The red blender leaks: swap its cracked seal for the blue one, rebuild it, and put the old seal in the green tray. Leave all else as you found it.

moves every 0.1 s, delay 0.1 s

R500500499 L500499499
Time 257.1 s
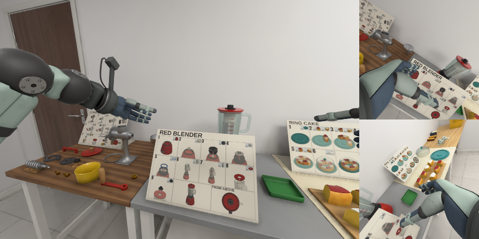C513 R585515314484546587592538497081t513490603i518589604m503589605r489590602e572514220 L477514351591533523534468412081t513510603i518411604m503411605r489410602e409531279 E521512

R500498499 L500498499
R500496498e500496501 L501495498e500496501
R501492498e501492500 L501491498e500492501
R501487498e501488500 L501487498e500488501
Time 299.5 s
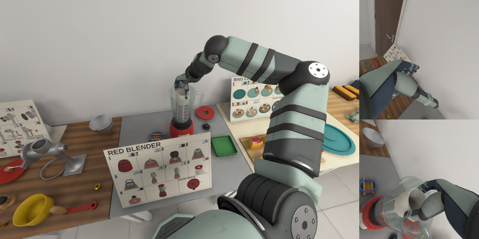C549 R502587375500600500444500583055t513505605i520572606m506573605r492534549e573538321 L390499297542533584589468468081t513510603i518411604m503411605r489410602e400517199 E472549

R500453498
R500449498e485467486
R501449498500500499500e482465483
R501448498r500501499e480467482
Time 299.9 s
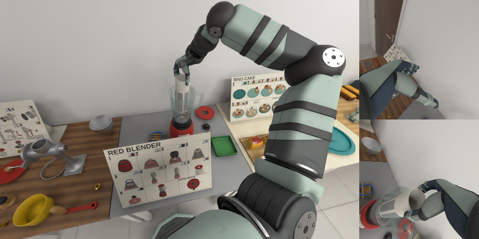C549 R502569375500600500444500583055t513505605i520572606m506573605r492535548e570530318 L390499297542533584589468468081t513510603i518411604m503411605r489410602e400517199 E472549

R501449498e477472484
R500448499e473472482
R501454499e471475483
R501462499e473481485
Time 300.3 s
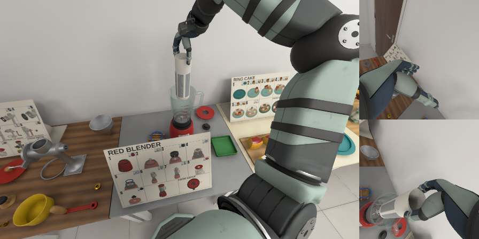C549 R502545375500600500444500583055t513505605i520572606m506573605r492536547e558514308 L390499297542533585589468468081t513510603i518411604m503411605r489410602e400517199 E472549

R501475499e480488490
R501488499
hold
hold
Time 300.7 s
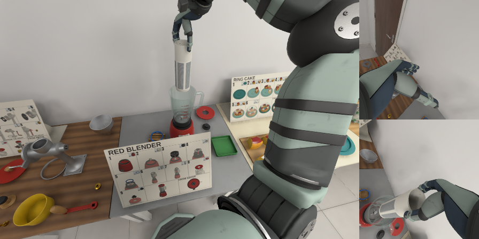C549 R502538375500600500444500583055t513505605i520572606m506573605r492536547e553511305 L390500297542533585589468468081t513510603i518411604m503411605r489410602e400517199 E472549

hold
hold
hold
R498487498
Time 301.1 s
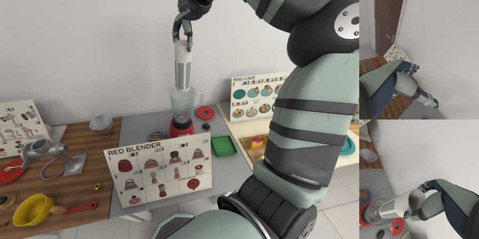C549 R502539375500600500444500583055t513505605i520572606m506573605r492536547e553511305 L390499297542533584589468468081t513510603i518411604m503411605r489410602e400517199 E472549

R492476496500499500500
R476477491500498500500e464491490
R461488487500498500500e466495492
R455504486500498500500e477501499
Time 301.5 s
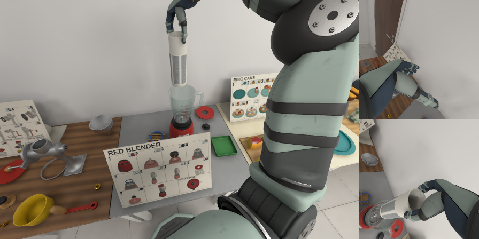C549 R493531372500600500442500582055t513505605i520572606m506573605r492536547e540508301 L390500297542533585589468468081t513510603i518411604m503411605r489410602e400517199 E472549

R455519487500498501500e489505506
R459528488500498501500e495508510
R462532488
R463534488500498501500
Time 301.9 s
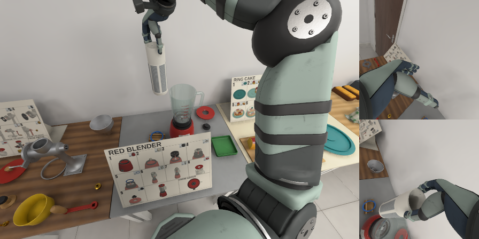C549 R474541367500600500440500580055t513505605i520572606m506573605r492536547e537510304 L390500297542533584589468468081t513510603i518411604m503411605r489410602e400517199 E472549

R463535488
R464537489
R465538489500498500500
R466539489
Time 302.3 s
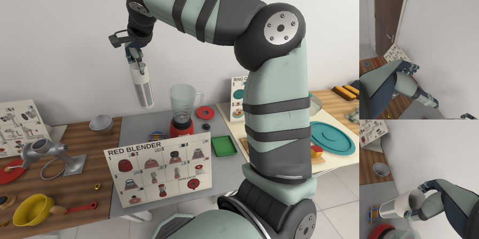C549 R458557363500600500438500579055t513505605i520572606m506573605r492536547e532515309 L390499297542533585589468468081t513510603i518411604m503411605r489410602e400517199 E472549

R468540490500498501500
R469541490
R470541491501499501500
R471542491501499501500
